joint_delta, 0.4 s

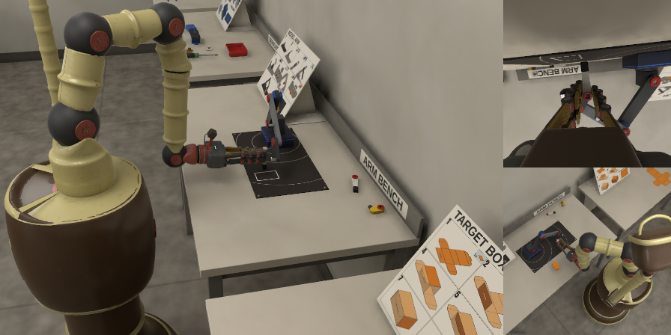R joints -33 21 62 104 -149 89 7, 562 169 75, 99 2 -12, -1 100 6, 19. Torso joints 216. Base. Camera 249 -1201 901, 17 83 -53, 98 -21 0

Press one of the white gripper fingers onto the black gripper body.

R508501494497492489491481 B500500500
